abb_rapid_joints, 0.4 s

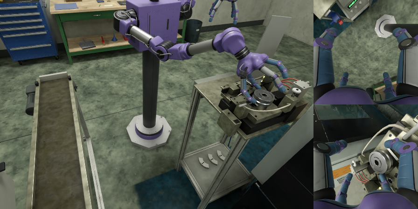R joints 72 -18 48 26 -81 -122, 931 31 1260, 73 34 -59, -67 47 -57, 150, tips 0 -84 179, 84 0 179, 0 85 179, -84 0 179. L joints 24 146 123 -64 105 -105, 328 363 1348, 0 0 -100, 0 -100 0, 195, tips 0 110 179, 110 0 179, 0 -110 179, -110 0 179. Camera 1190 -754 1721, -60 43 -67, 54 84 5
T_ROB_R: MoveAbsJ [72.2,-17.6,48.4,26.4,-80.7,-121.8], vmax, fine, tool0;
T_ROB_R: g_MoveTo 149.6;
T_ROB_R: Set_thumb [0.0,-84.0,178.8];
T_ROB_R: Set_index [84.0,0.0,179.3];
T_ROB_R: Set_middle [-0.3,85.3,179.1];
T_ROB_R: Set_ring [-83.9,0.0,179.3];
T_ROB_L: MoveAbsJ [24.3,145.5,122.7,-64.1,104.6,-105.0], vmax, fine, tool0;
T_ROB_L: g_MoveTo 195.4;
T_ROB_L: Set_thumb [0.0,109.8,178.8];
T_ROB_L: Set_index [109.9,0.0,178.8];
T_ROB_L: Set_middle [0.0,-109.9,178.8];
T_ROB_L: Set_ring [-109.9,0.0,178.8];

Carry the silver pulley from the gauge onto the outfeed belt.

T_ROB_R: MoveAbsJ [74.2,-16.5,44.6,26.7,-78.3,-123.0], vmax, fine, tool0;
T_ROB_R: g_MoveTo 148.8;
T_ROB_R: Set_thumb [0.0,-84.2,178.8];
T_ROB_R: Set_index [84.2,0.0,179.3];
T_ROB_R: Set_middle [0.0,84.2,179.3];
T_ROB_R: Set_ring [-84.2,0.0,179.3];
